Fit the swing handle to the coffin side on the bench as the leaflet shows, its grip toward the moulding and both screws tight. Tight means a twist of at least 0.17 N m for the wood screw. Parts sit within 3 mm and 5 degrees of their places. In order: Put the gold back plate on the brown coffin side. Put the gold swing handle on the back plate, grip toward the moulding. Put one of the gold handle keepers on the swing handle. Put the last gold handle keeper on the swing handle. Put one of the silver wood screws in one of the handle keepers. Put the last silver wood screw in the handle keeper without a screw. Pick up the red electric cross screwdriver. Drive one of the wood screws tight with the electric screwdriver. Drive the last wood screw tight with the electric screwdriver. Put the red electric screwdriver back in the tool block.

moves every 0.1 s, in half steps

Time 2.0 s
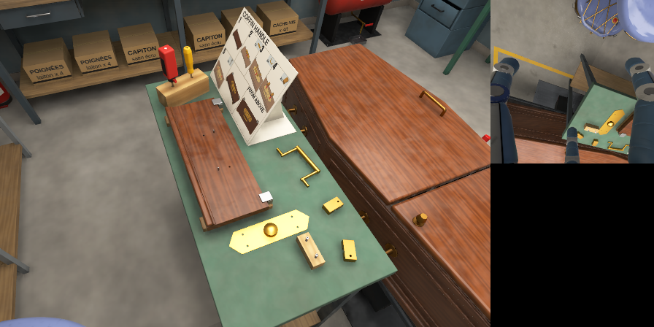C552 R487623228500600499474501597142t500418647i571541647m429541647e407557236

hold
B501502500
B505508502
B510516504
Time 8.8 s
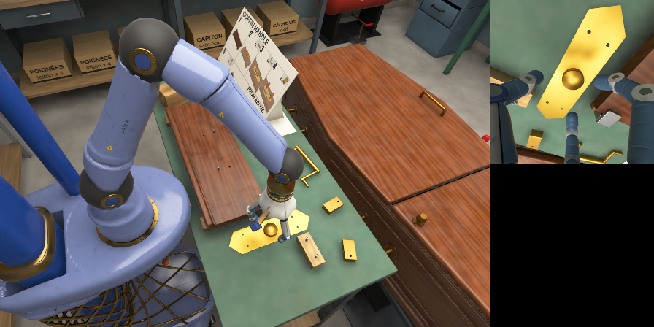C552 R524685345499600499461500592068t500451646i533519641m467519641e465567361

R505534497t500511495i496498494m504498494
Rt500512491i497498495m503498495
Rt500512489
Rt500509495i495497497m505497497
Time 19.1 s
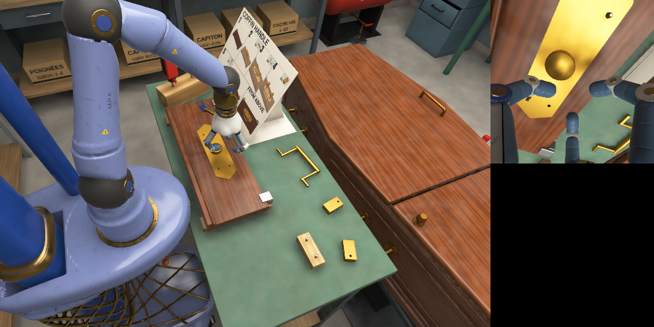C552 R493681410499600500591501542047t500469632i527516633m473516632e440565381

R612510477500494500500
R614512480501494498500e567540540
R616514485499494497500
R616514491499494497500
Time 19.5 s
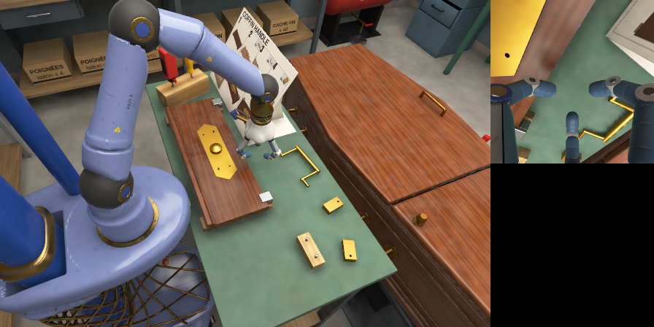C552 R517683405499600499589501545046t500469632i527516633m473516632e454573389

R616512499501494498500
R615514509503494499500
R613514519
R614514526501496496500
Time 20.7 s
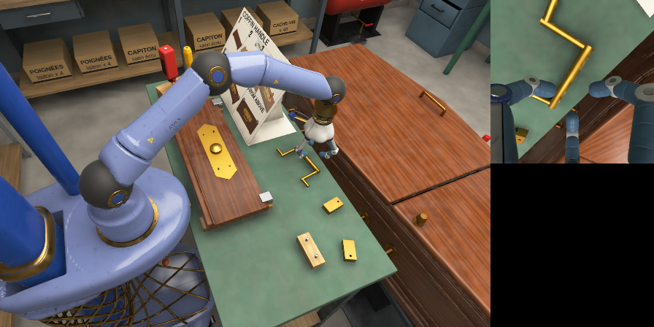C552 R559688412499600499586501551046t500469632i527516633m473516632e485600393

R497516501t500501500i498499500m502499500
R496534501t500503500i496498500m504497500e498512512
R496538501
R498530499t500503500i497498500
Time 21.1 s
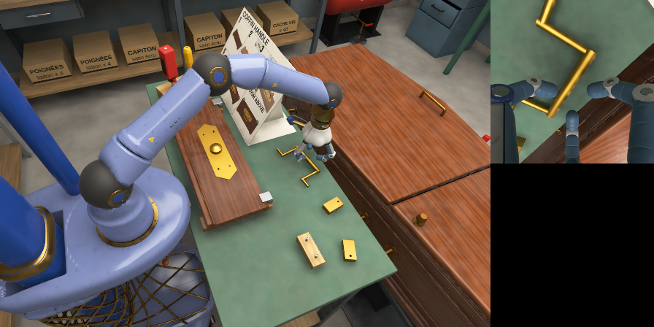C552 R558693412499600499586501551040t500472632i524514633m476514632e485602395

R498522499t500503499i498499499m502499499
R500518500t500506498i494496497m506497497
R500512500t500501500i498499500m502499500
Rt500503499i495497498m505497498
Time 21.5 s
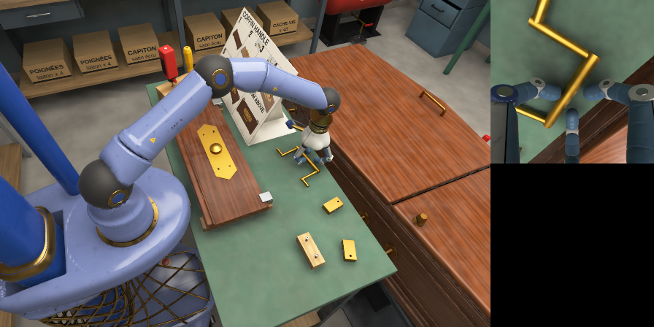C552 R558697412499600499586501551030t500476631i520512631m480511631e486604395

Rt500498502i502501502m497502502
hold
Rt500501501i499500502m500500502
Rt500505500i496498501m504498501
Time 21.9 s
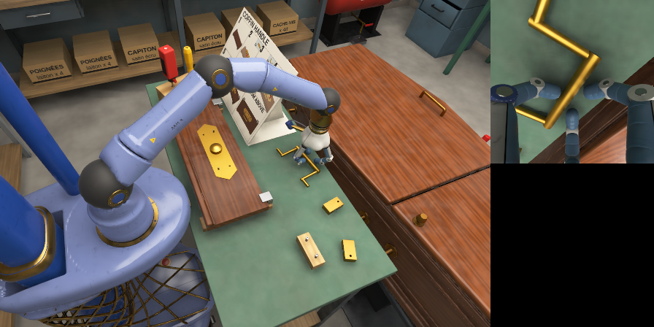C552 R558697412499600499586501551032t500476633i520512633m479512633e486604395

Rt500506500
Rt500505500i495497500m505497500
Rt500499500i495497500m505497500
Ri495497500m505497500
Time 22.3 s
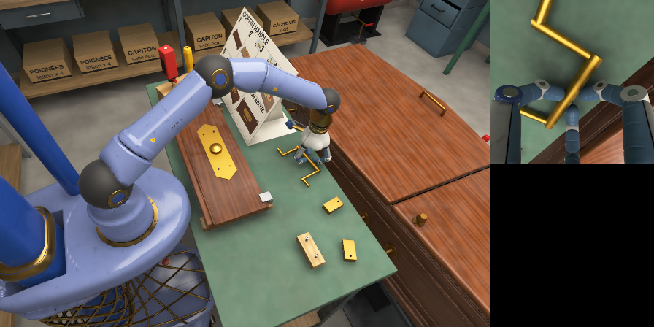C552 R558697412499600499586501551021t500479633i515509633m485509633e486604395

Ri495497500m505497500
Ri495497500m505497500
Ri495497499m505497499
Ri495497499m505497499
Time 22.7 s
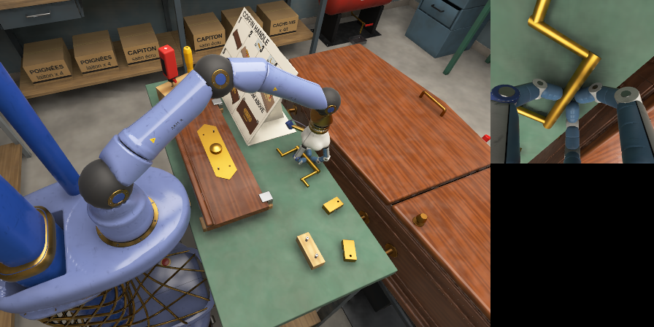C552 R558697412499600499586501551014t500478633i510506633m490506633e486604395

Ri495497499m505497499
Ri495497500m504497500
Ri496497500m504497500
Rt500509496i492495493m508495493
Rt500516491i485490484m516490484
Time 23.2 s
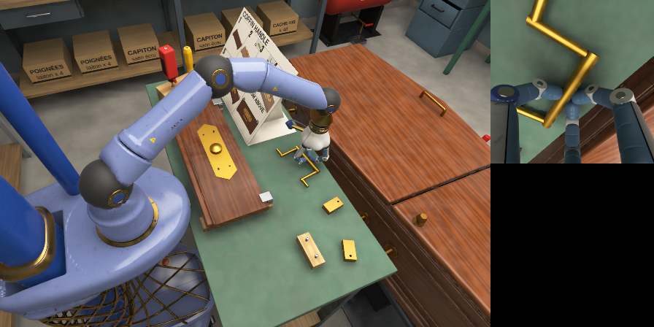C552 R558697412499600499586501551009t500478633i506504633m494504633e486604395

Rt500521487i479487475m521487476
Ri480487477
Rt500520487i479486477m521486477
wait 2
R501474498
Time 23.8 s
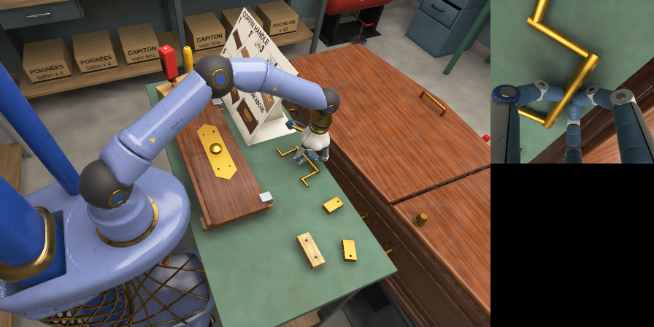C552 R558697412499600499586501551008t500480633i505505633m495506633e486604395

R501448498
R500432500
R499432502
R500456500
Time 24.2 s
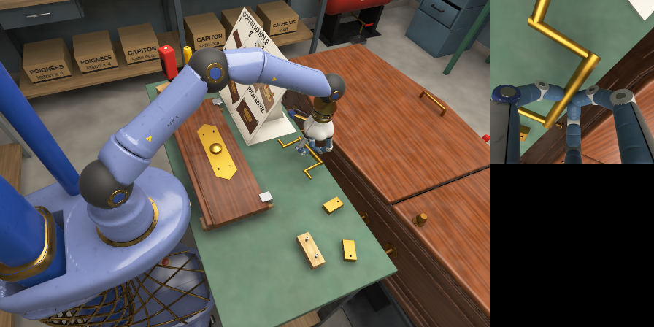C552 R558684412500600500586500551008t500480633i505506633m495506633e483599394

R500482500500500500500
hold
R500498500
R494496498500498500500
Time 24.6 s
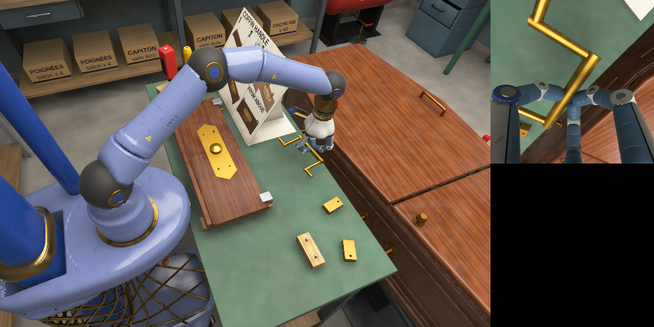C552 R558684412500600500586500551008t500480633i505506633m495506633e483598393

R470496497500488500500
R440494496500474500500
R420492495499454502500
R416490494499440502500
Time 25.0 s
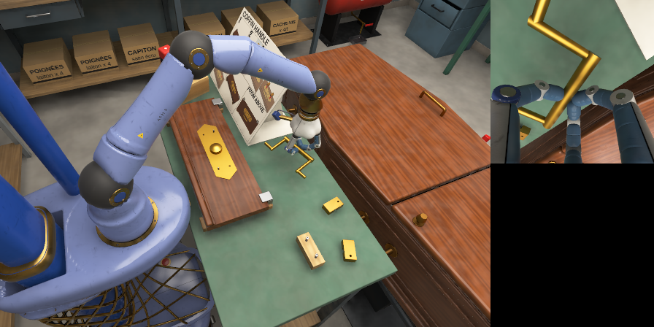C552 R546683411500600500572500570008t500480633i505506633m495506633e476589392

R420490493499434502500e448446485
R424490495497432501500
R428492496497432501500
R430494495499432502500
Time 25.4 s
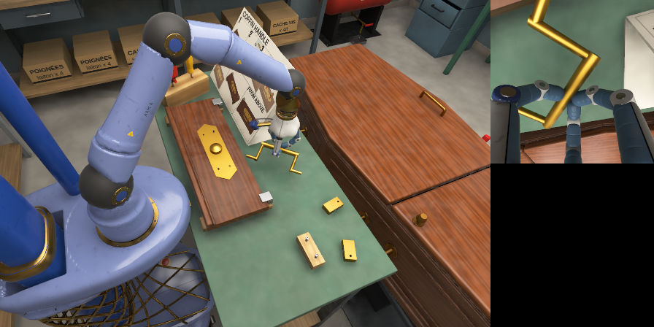C552 R531682410500600500531500595007t500480633i505506633m495506633e466578388

R433494493499432502500
R437492494497432501500
R439492495497432501500
R439492493499432502500
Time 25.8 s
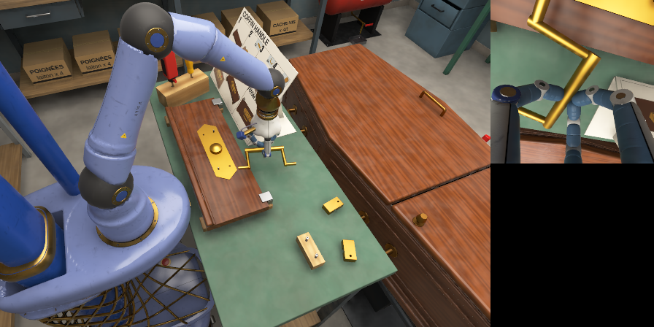C552 R518681408501600500482501598007t500480633i505506633m495506633e459571382

R439494493499432502500
R439494495499434502500
R438494497500434500500
R438492497500432500500
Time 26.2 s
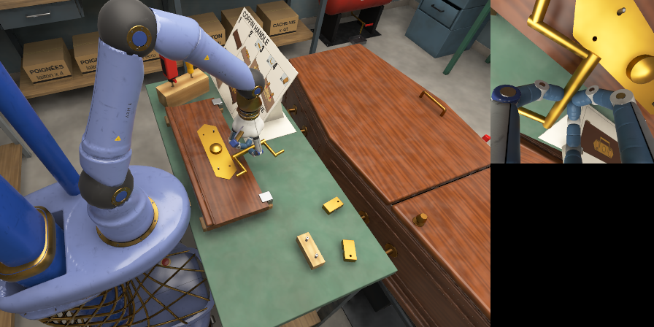C552 R505680407501600500437500578007t500480633i505506633m495506633e453566375

R438492497497432501500
R436494496497432501500
R436494496500434500500
R435492494500434500500
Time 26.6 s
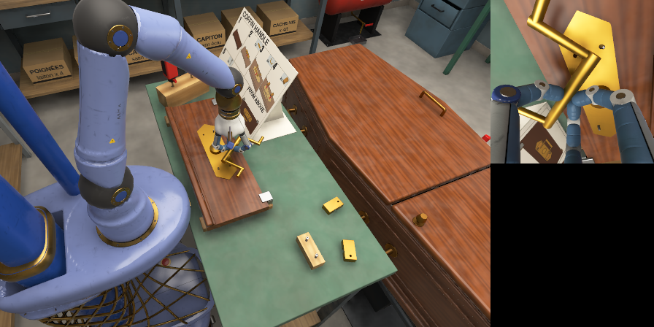C552 R492679407501600500408501539007t500480633i505506633m495506633e447562369

R433492493499432502500
R430494495499432502500
R426496495500434500500
R422498494500434500500
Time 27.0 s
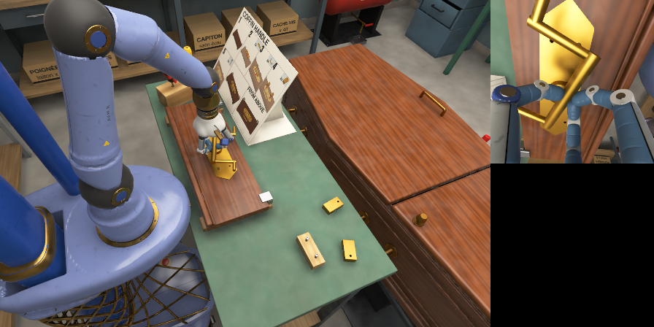C552 R477678406501600500400501491007t500480633i505506633m495506633e440559362

R425506493499440502500
R433516493499448502500
R459522495500468500500
R485524500
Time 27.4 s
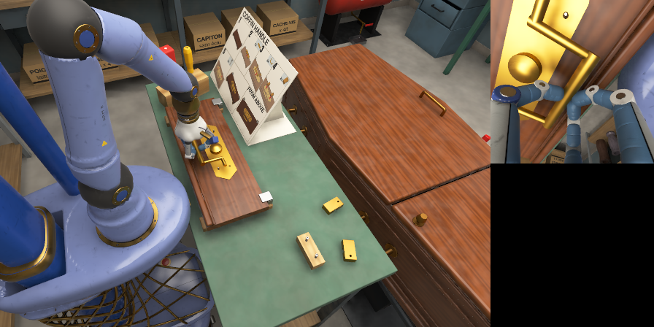C552 R466682405501600500408501461007t500480633i505506633m495506633e436558360

R500516500
R500504500
hold
hold
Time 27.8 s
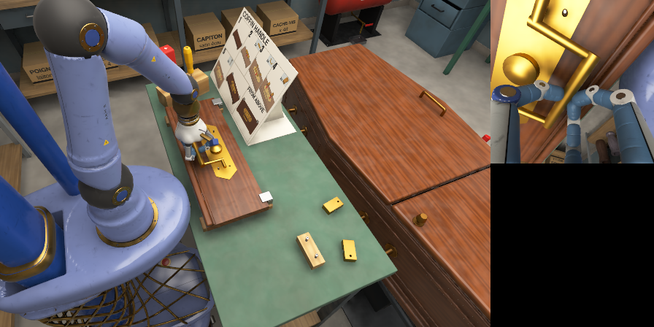C552 R466684405500600500408501461007t500480633i505506633m495506633e437558361

R500504500
R500510500
R498512499
R498510499
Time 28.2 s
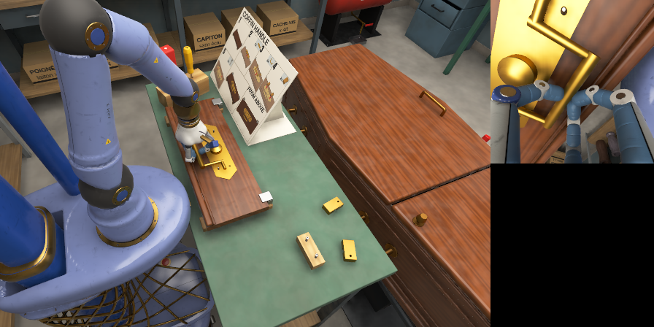C552 R466686405500600500408500462007t500480633i505506633m495506633e438559363

R500506500
hold
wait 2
Rt500517489i482487480m518487480
Rt500509494i494494490m506494490
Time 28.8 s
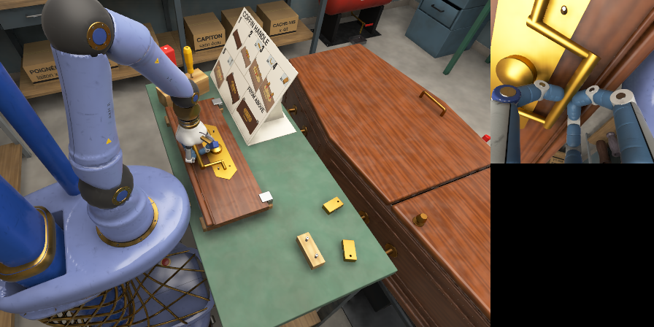C552 R466686405500600500408501462008t500480632i505506633m495506633e439559364

Rt500500499i509503498m491503498
Rt500496500i515506500m485506500
Ri517506501m483506501
Rt500496501i515506501m487505502
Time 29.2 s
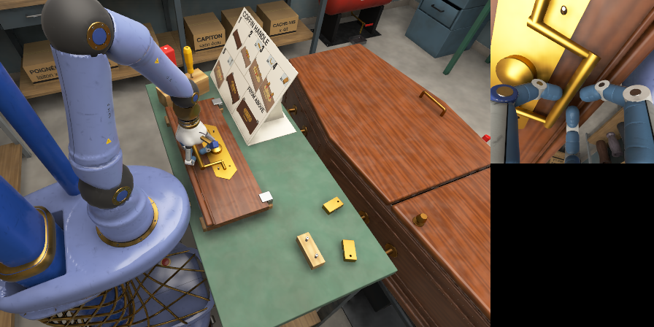C552 R466686405501600500408501462028t500477632i519511632m481511632e439559364

Rt500499501i510504501
Ri506503501m497502501
R501490498t500501500m499501501
R499472497i501502501m500501501
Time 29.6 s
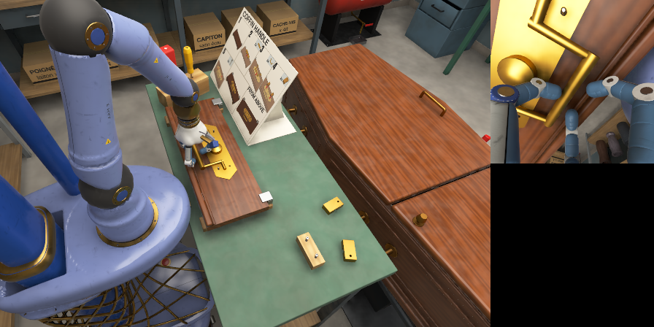C552 R466685404501600500408501462037t500476633i526514633m477513633e438559363

R516460488500512500500i497500501m502500501
R546462467500532500500i495498500m502499500
R571476447500548500500m502499500
R581488438500558500500
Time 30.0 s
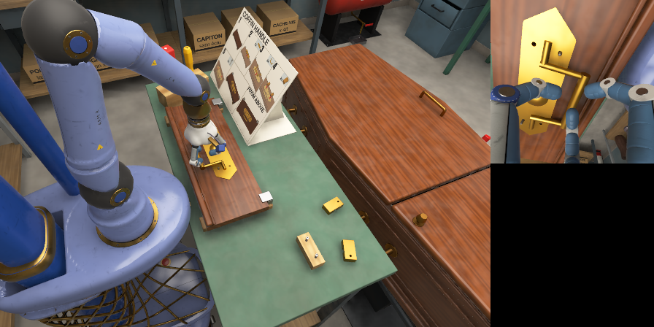C552 R476678397501600501401501485033t500477633i522512633m479512633e436557357

R581496438498564499500i498499500
R580498440498566499500
R576500440498566499500
R573500443498566499500
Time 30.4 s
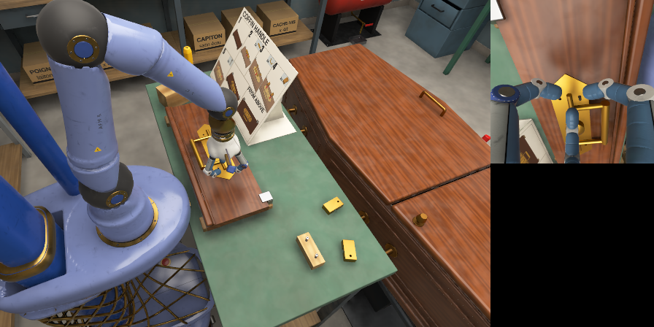C552 R492678384500600500405500532031t500477633i520512633m479512633e440558356

R572502445498566499500
R570502447498566499500e531510516
R568500446499566497500e532510517
R570498447499566497500e535512515
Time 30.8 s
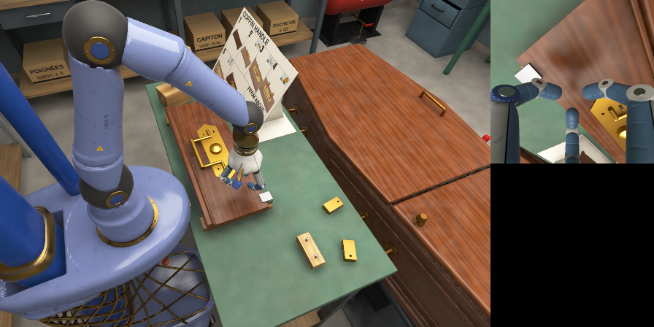C552 R506678373500600500430500572031t500477633i520512633m479512633e447560359

R572500445499566497500
R576502445500564500500
R580502446500564500500
R585504445498564499500
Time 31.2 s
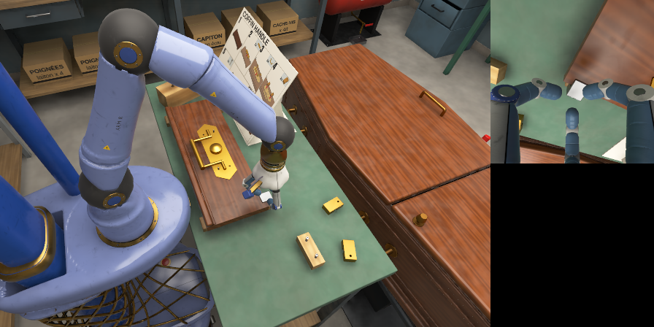C552 R522678362499600500471500596031t500477633i520512633m479512633e458564362

R590506447499562497500
R594506450499560497500
R599508454501544498500
R600510456501522498500
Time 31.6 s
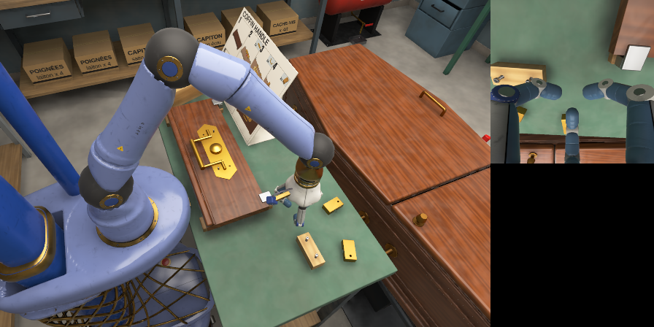C552 R542680352499600500507500600031t500477633i520512633m479512633e473572364

R601512459
R605514462
R606516465
R606516465e574580479
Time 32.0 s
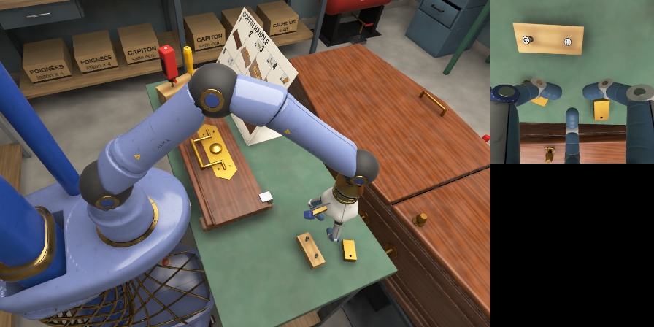C552 R563683344499600500509500600031t500477633i520512633m479512633e489586361

R594514469
R577512476
R552506483
R523502493
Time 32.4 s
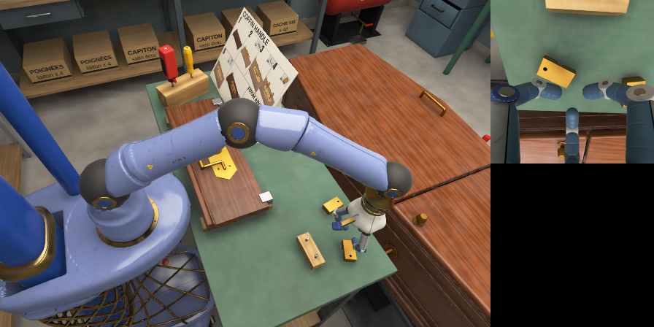C552 R577685339499600500508500600031t500477633i520512633m479512633e501601356

R506500500
hold
hold
hold
Rt500489504i493496502m507496502
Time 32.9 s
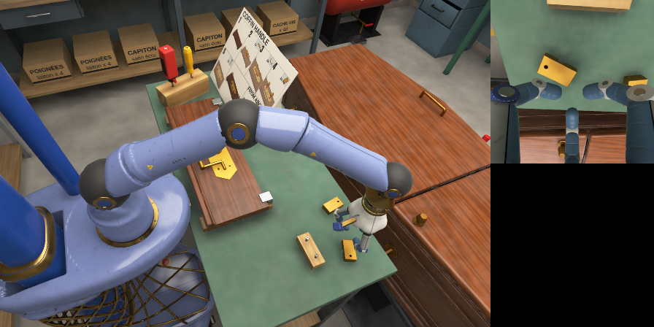C552 R577685339500600500508500600031t500477633i520512633m479512633e501601355

Rt500471509
Rt500472509i493496502m507496502
Rt500476507i493496502m507496502
Rt500482504i493496501m507496501
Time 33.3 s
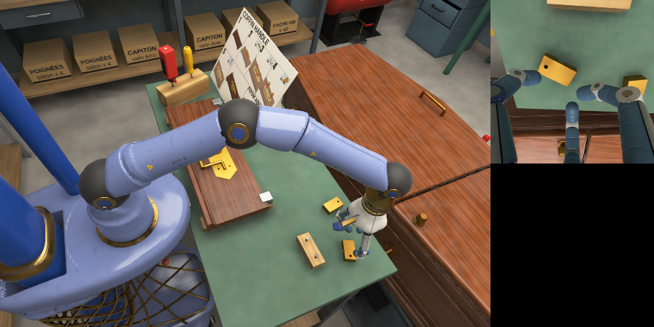C552 R577685339500600500508500600039t500445644i512507636m488507636e501601356

Rt500484503i494496502m507496502
Ri497498503m503498503
Rt500494501i500500504m500500504
Rt500496500i502502504m497501504
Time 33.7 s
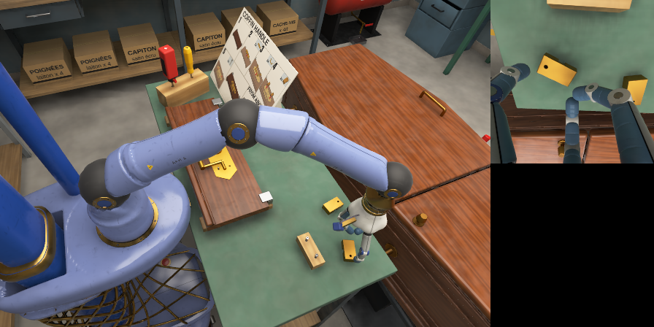C552 R577685339500600500508500600043t500431646i509505640m491505640e501601356

Rt500493501i504502505m496502505
Ri504503504m496502504
Rt500495500i504503504m496503504
R500502500t500497500i503502503m497502503
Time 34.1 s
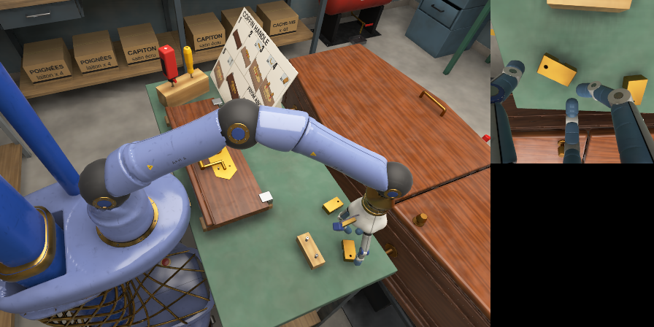C552 R577685339500600500508500600055t500424647i513508645m486508645e501601356

R498516499
R496532501500498500500
R494536500
R496530501
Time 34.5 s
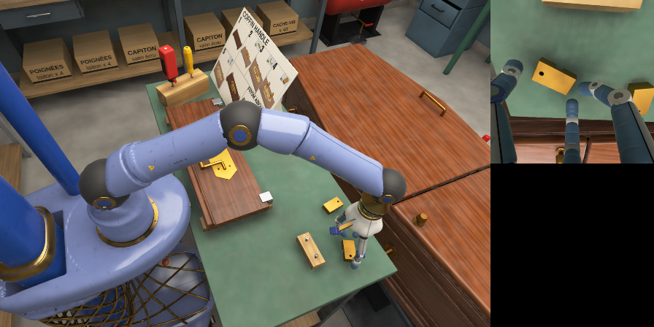C552 R577691339500600500507500600059t500423647i515509646m485509647e502602356

R498524499
R500518500
R500510500
hold
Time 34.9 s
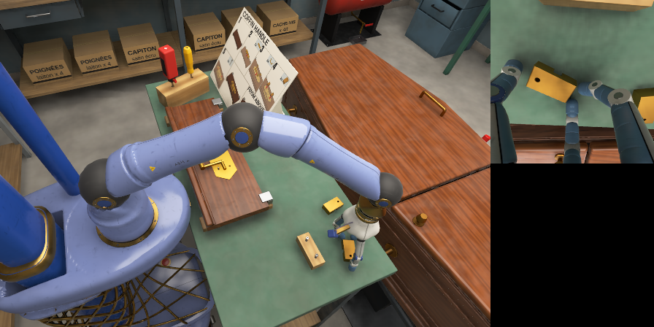C552 R577694339500600500507500600059t500423647i515509646m485509647e502604356

hold
hold
Rt500516502i494496500m507496500
Rt500520503
Rt500520502
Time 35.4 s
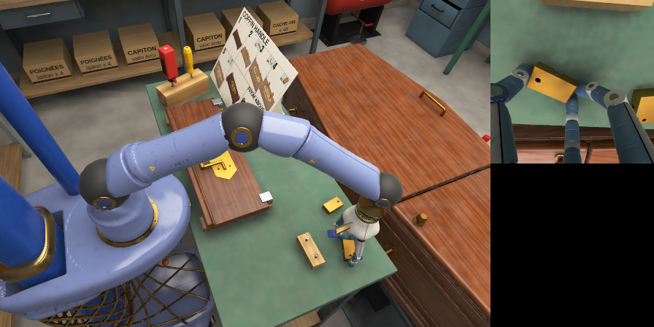C552 R577694339500600500507500600043t500437649i511506647m490506647e502604356

Rt500518500
Rt500520499i496497499m503497499
Rt500522498i495494498m504494498
Rt500525497i494490497m505489496
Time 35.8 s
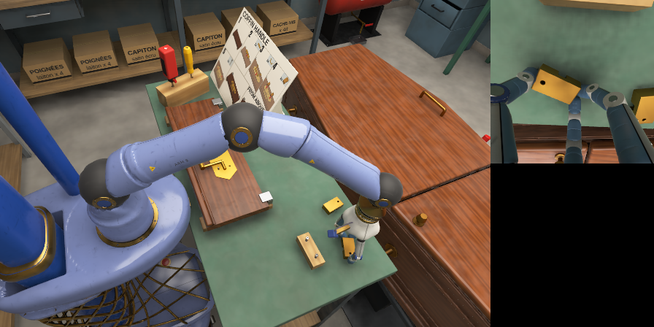C552 R577694339500600500507500600040t500444648i510510648m490510648e502604356

Rt500528497i493485495m506484494
Rt500531496i492480492m508480492
Ri491479490m509479490
hold
hold
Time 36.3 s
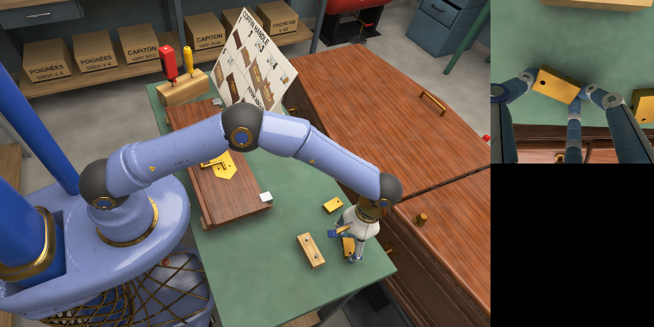C552 R577694339500600500507500600039t500444648i509509648m491509648e502604356

R500476500
R501452498
R501436498
R500436500
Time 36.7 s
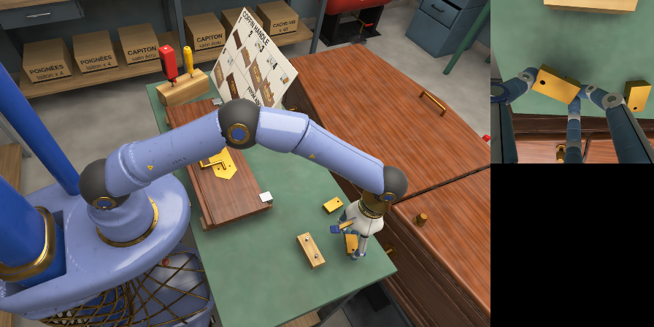C552 R577686339500600500507500600039t500443648i509509648m491509648e501600355

R500458500
hold
hold
R500498500
